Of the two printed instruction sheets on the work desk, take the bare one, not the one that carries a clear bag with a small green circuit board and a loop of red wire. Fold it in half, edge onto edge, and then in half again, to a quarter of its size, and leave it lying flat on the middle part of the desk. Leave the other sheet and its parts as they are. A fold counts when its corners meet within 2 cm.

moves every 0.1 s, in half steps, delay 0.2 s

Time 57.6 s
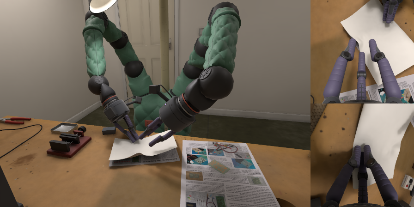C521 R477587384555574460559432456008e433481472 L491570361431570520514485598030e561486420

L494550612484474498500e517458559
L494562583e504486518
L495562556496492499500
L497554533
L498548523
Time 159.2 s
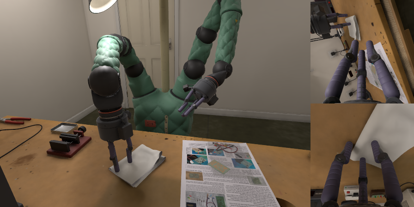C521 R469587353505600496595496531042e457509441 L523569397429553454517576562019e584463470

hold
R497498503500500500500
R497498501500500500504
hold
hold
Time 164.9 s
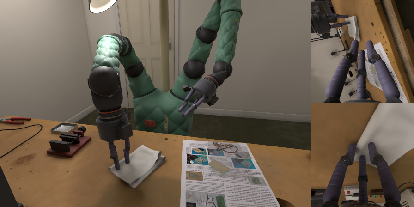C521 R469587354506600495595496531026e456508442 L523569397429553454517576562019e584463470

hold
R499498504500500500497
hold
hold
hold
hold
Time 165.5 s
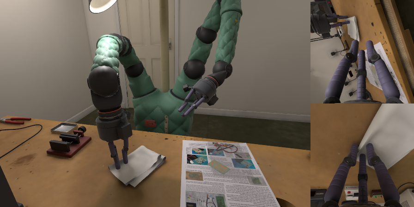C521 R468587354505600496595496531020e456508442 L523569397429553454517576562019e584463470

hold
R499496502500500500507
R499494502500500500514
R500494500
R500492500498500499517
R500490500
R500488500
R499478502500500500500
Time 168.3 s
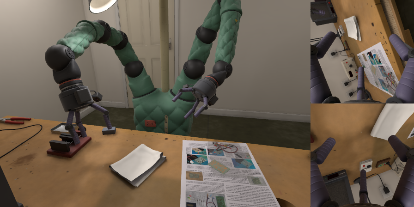C521 R449569360529592472594478526098e438493462 L523569397429553454517576562102e584463470

R536514487521548507493
R536514489521548507500
R536514489521548507492
R536514489519548507500
R536514489519548507492
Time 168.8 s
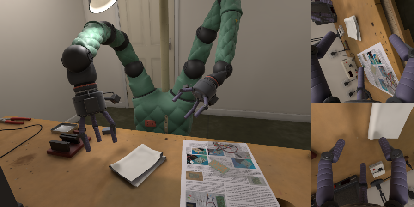C521 R456572357517596478598481492070e444495457 L523569396429553454517576562102e584463470

R536514489519548507500
R536516489521548507492
R537514490521548507500
R537516490521548507494
R535516491519544507500
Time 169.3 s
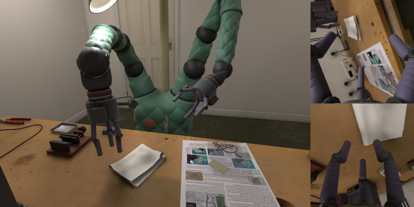C521 R463575355507599487592488462050e452500449 L523569396429553454517576562102e584463470

R531522492517540506500
R522534493
R514544496
R505544498501506503500
R502538501
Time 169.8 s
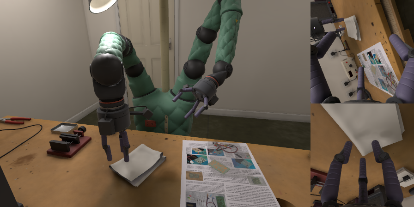C521 R469580352501600498577498437044e459509440 L523569396429553454517576562102e584463470

R502528501
R501518503
R499510502
hold
R499498502
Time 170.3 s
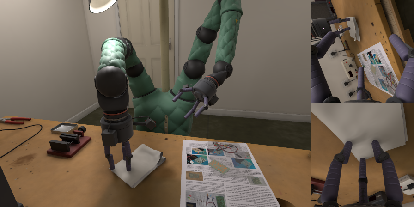C521 R470587352500600499576500435044e460512439 L523569396429553454517576562102e584463470

R499492504
R497480503
R496466505500500500503
R492450506499500497500
R484440509496500494521e486476514
R462440516488500487500
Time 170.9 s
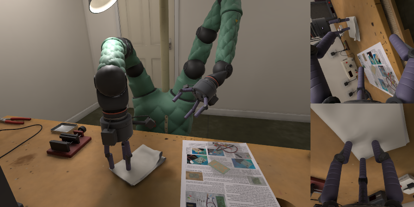C521 R470586352500600499576500435044e460512439 L523569396429553454517576562102e584463470

R436448524480500478534
R416452528475500470500
R406456533471500467523
R404456532471500467500
R408458531471500467500
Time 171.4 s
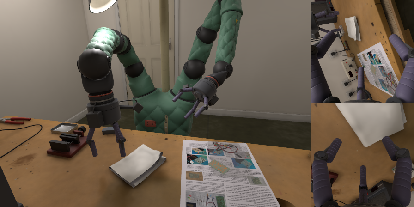C521 R462576355509599491575487435083e452503447 L523569396429553454517576562102e584463470

R432468525479500476500
R461480516
hold
hold
hold
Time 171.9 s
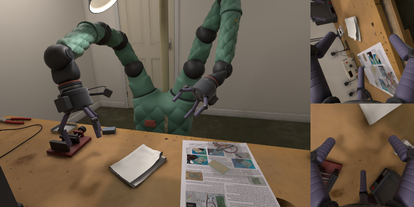C521 R447569359528593475570462440102e438495460 L523569397429553454517576562102e584463469

hold
R542500500496500494473
R586504496489500488460
R625506495485500482460
R635506495483500481460
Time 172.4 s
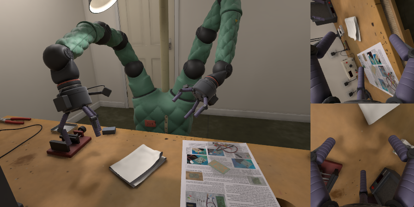C521 R449569359530592473570460440102e438495461 L523569396429553454517576562102e584463470

R640506494483500481500e541504510
R640508494483500481460
R635512495485500482460
R627516496488500485460
R616524496491500490460
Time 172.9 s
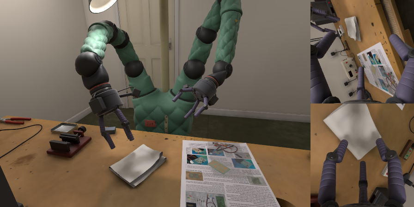C521 R475571358540584464564446445058e445494463 L523569396429553454517576562102e584463470

R601530495496500494475
R575542497
R548548496
R525552496
R511550498
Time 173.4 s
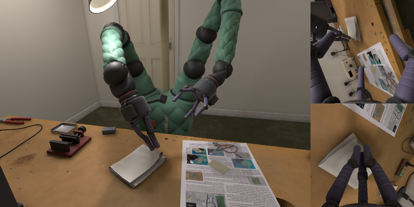C521 R496577357544581461561441447008e453497461 L523569396429553454517576562102e584463470

R504540499
R502530501
hold
hold
R499492502
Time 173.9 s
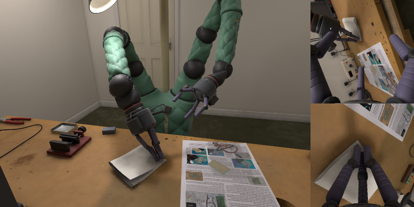C521 R498586356544581461561441447008e455501458 L523569396429553454517576562102e584463470

R497482503
R496470505
R496460505
R496450505
R492442504498500499512
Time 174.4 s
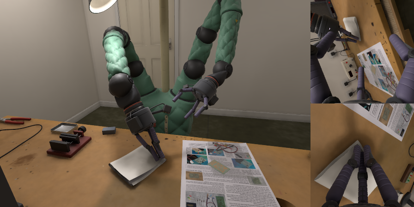C521 R498584356544581461561441447008e454501458 L523569396429553454517576562102e584463470

R473436505
R451432506500500500531
R422436504
R402446506500500500540
R383464508500500500525e452496515
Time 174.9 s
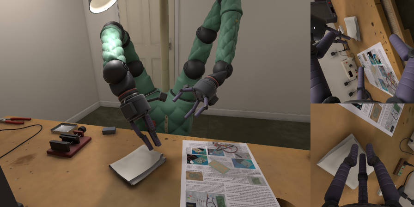C521 R494573357544580460561440448027e453496462 L523569396429553454517576562102e584463470

R370478507500500500525e449504514
R361486508e447512511
R359492508500500500534e445510506
R359492508e446514502
R368492509e448512497
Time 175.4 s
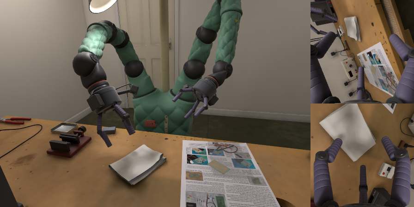C521 R470568357545580460561440448083e444494465 L523569396429553454517576562102e584463470

R402494508
hold
hold
hold
hold
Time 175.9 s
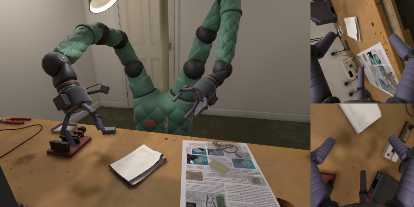C521 R450567358545580460561440448102e435495466 L523569396429553454517576562102e584463470

R541504487500502500497
R582512472500504500495
R619518457500506500500
R632520451500508500500
R632520449500508500497
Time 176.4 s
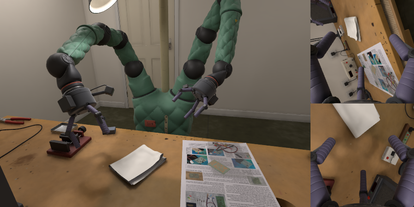C521 R456568356544580460560440447098e436496465 L523569397429553454517576562102e584463470

R630520450500508500500
R619524451
R603532454
R575540463
R549546475
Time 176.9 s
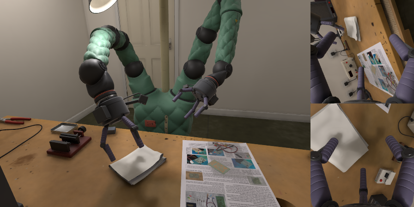C521 R481573346542581459558441444094e448499456 L523569396429553454517576562102e584463470

R526548486
R513544494
R505536498
R502526501498500499500
R500512500
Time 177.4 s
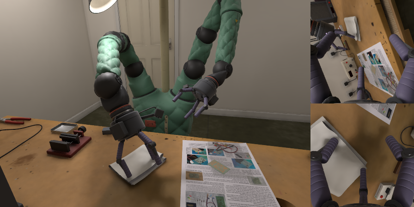C521 R490582341542581459558441444094e454506449 L523569396429553454517576562102e584463470

hold
R497492501
R497482503
R497472503
R497462503
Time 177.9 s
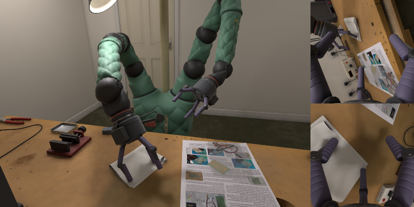C521 R490585341542581458558441444094e454508449 L523569396429553454517576562102e584463470

R494450504e500488511
R487440508
R463436521
R434440536500500500503
R403450546
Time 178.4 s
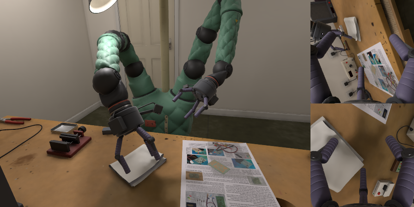C521 R489577341542580458558441444094e454505451 L523569396429553454517576562102e584463470

R382462552500500500506
R372474557
R367482557500500500505
R365482558
R370484556
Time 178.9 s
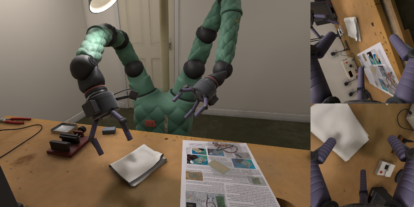C521 R470569350542580457558440444101e445497459 L523569396429553454517576562102e584463469

R404488543
hold
hold
R494496504502500501500
hold
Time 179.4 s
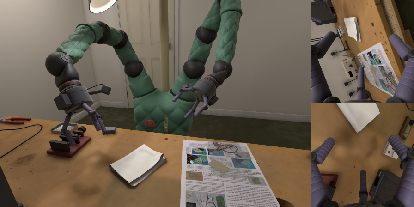C521 R450567358542580457557440444102e435494468 L523569397429553454517576562102e584463469

R499496502
hold
hold
hold
hold
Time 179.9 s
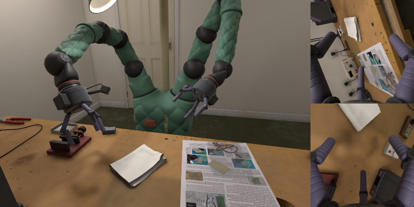C521 R450567358542580458558441444102e435494468 L523569396429553454517576562102e584463469

hold
hold
hold
hold
hold
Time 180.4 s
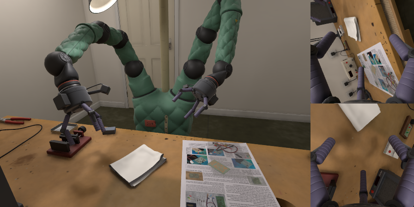C521 R450567358542580458558441444102e435494468 L523569396429553454517576562102e584463469

done
